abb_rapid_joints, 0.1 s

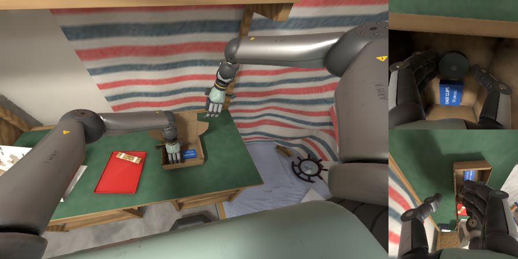R joints 113 33 -121 84 -60 29 -35, 619 -177 1016, 1 27 -96, -100 -1 -1, 40, tips 0 -30 145, 23 28 147, 0 28 147, -23 28 146. L joints 81 7 -116 72 -62 0 -24, 537 34 762, -2 0 -100, 100 -2 -2, 67, tips 0 44 145, 23 -41 147, 0 -41 147, -23 -41 147. Torso joints 758. Base. Head -10 50. Camera 132 -14 1480, 63 -11 -77, -17 -99 0
T_ROB_R: MoveAbsJ [112.6,32.9,-120.6,84.3,-60.1,29.2,-35.4], vmax, fine, tool0;
T_ROB_R: g_MoveTo 39.8;
T_ROB_R: Set_thumb [0.0,-29.9,144.6];
T_ROB_R: Set_index [23.0,27.7,146.7];
T_ROB_R: Set_middle [0.0,27.6,146.7];
T_ROB_R: Set_ring [-23.0,28.0,146.4];
T_ROB_L: MoveAbsJ [81.4,7.0,-115.7,72.1,-62.4,0.4,-24.3], vmax, fine, tool0;
T_ROB_L: g_MoveTo 67.2;
T_ROB_L: Set_thumb [0.0,43.9,144.8];
T_ROB_L: Set_index [23.0,-40.8,146.7];
T_ROB_L: Set_middle [0.0,-41.1,146.8];
T_ROB_L: Set_ring [-23.0,-40.8,146.9];
Set_torso [757.6];
Set_base [0.0,0.0,0.0];
Set_head [-9.9,50.0];

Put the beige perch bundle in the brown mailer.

T_ROB_R: g_MoveTo 39.7;
T_ROB_R: Set_thumb [0.0,-29.7,144.6];
T_ROB_R: Set_index [23.0,28.0,146.8];
T_ROB_R: Set_middle [0.0,27.6,146.8];
T_ROB_R: Set_ring [-23.0,27.6,146.5];
T_ROB_L: MoveAbsJ [81.9,7.4,-115.4,73.0,-62.9,0.3,-23.9], vmax, fine, tool0;
T_ROB_L: g_MoveTo 65.9;
T_ROB_L: Set_thumb [0.0,43.4,144.8];
T_ROB_L: Set_index [23.0,-41.6,146.9];
T_ROB_L: Set_middle [0.0,-40.7,146.8];
T_ROB_L: Set_ring [-23.0,-41.2,146.9];
Set_base [-0.1,0.0,0.0];
